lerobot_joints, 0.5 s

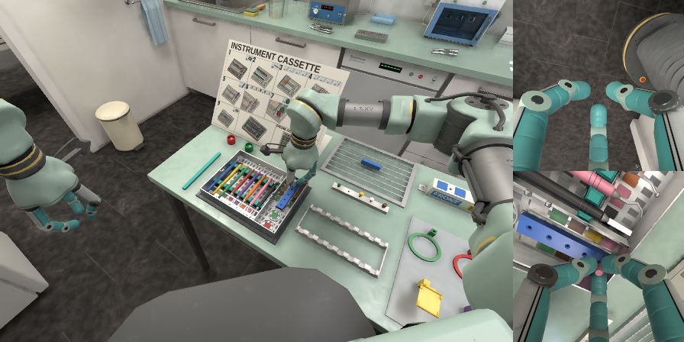R joints 83 41 -95 100 -127 98 -104, 500 -210 36, 0 -1 -100, 70 -71 0, 7, tips 0 -10 146, 10 6 146, -11 7 147. L joints 101 60 -99 120 -119 105 -66, 419 291 144, 0 -1 -100, -4 -100 1, 20, tips 0 18 146, 16 -9 147, -15 -9 147. Torso joints 418. Base. Head -11 49. Camera 103 -15 567, 64 -13 -75, -20 -98 0
{"right_j1.pos": 82.8, "right_j2.pos": 40.8, "right_j3.pos": -94.9, "right_j4.pos": 100.4, "right_j5.pos": -127.5, "right_j6.pos": 98.1, "right_j7.pos": -103.9, "right_grip.pos": 5, "right_thumb_x.pos": 0.0, "right_thumb_y.pos": -10.5, "right_thumb_z.pos": 146.4, "right_index_x.pos": 9.5, "right_index_y.pos": 5.8, "right_index_z.pos": 146.5, "right_middle_x.pos": -10.5, "right_middle_y.pos": 6.6, "right_middle_z.pos": 147.3, "left_j1.pos": 100.6, "left_j2.pos": 59.6, "left_j3.pos": -99.2, "left_j4.pos": 120.1, "left_j5.pos": -118.7, "left_j6.pos": 105.1, "left_j7.pos": -65.7, "left_grip.pos": 14, "left_thumb_x.pos": 0.0, "left_thumb_y.pos": 17.8, "left_thumb_z.pos": 146.5, "left_index_x.pos": 15.5, "left_index_y.pos": -9.2, "left_index_z.pos": 146.8, "left_middle_x.pos": -15.3, "left_middle_y.pos": -8.7, "left_middle_z.pos": 146.8, "t1.pos": 418.2, "forward.pos": 0.0, "left.pos": 0.0, "turn_left.pos": 0.0, "pan.pos": -11.4, "tilt.pos": 48.6}

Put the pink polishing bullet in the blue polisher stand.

{"right_j1.pos": 82.4, "right_j2.pos": 40.8, "right_j3.pos": -95.0, "right_j4.pos": 100.1, "right_j5.pos": -127.5, "right_j6.pos": 97.7, "right_j7.pos": -104.0, "right_grip.pos": 0, "right_thumb_x.pos": 0.0, "right_thumb_y.pos": -7.7, "right_thumb_z.pos": 145.2, "right_index_x.pos": 4.9, "right_index_y.pos": 3.9, "right_index_z.pos": 144.2, "right_middle_x.pos": -3.9, "right_middle_y.pos": 3.9, "right_middle_z.pos": 144.3, "left_j1.pos": 100.6, "left_j2.pos": 59.5, "left_j3.pos": -99.3, "left_j4.pos": 120.0, "left_j5.pos": -118.7, "left_j6.pos": 105.1, "left_j7.pos": -65.8, "left_grip.pos": 14, "left_thumb_x.pos": 0.0, "left_thumb_y.pos": 18.7, "left_thumb_z.pos": 147.0, "left_index_x.pos": 14.9, "left_index_y.pos": -8.9, "left_index_z.pos": 146.4, "left_middle_x.pos": -15.4, "left_middle_y.pos": -8.7, "left_middle_z.pos": 146.8, "t1.pos": 418.2, "forward.pos": 0.0, "left.pos": 0.0, "turn_left.pos": 0.0, "pan.pos": -11.4, "tilt.pos": 48.6}
